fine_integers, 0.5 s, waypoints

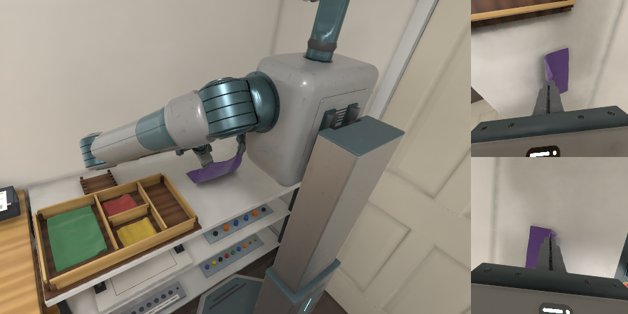R 482 -198 141, 34 -15 -93, -94 0 -34, 3. L 489 5 133, 31 -38 -87, 94 -1 34, 3. Base. Camera -319 550 855, 62 -56 -56, -60 -79 12
48246,-19753,14095,-20580,21196,-5179,296,48860,504,13259,19322,17883,-402,296,0,0,0

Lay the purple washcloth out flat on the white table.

38794,-19702,5248,-18723,19739,-7366,38,39853,572,4907,18400,16161,1968,0,-1,-1,0
